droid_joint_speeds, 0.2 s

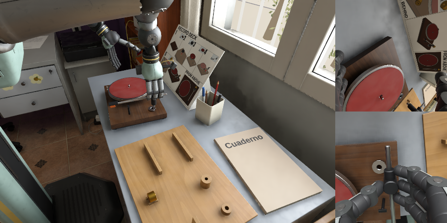R joints 100 15 -113 98 -69 7 -91, 504 -50 135, 0 0 -100, -13 -99 0, 16, tips 0 -18 145, 23 13 147, 0 16 146, -23 8 147. L joints 88 83 -107 128 -36 -15 -90, 499 278 163, 51 -35 -79, 65 -44 62, 126, tips 0 75 145, 23 -74 147, 0 -74 147, -23 -74 147. Torso joints 722. Base. Camera 259 -687 592, 34 70 -63, 90 -44 0

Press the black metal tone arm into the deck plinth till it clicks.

[-0.04, -0.13, -0.01, -0.13, -0.03, 0.04, 0.00, 0.99, 0.000, 0.000, 0.000, 0.000, 0.000, 0.000, 0.000, 0.000, 0.000, 0.000, 0.000, 0.000, 0.00, 0.00, 0.00, 0.00, 0.00, 0.00, 0.00, 0.00, 0.000, 0.000, 0.000, 0.000, 0.000, 0.000, 0.000, 0.000, 0.000, 0.000, 0.000, 0.000, 0.000, 0.000, 0.000, 0.00]
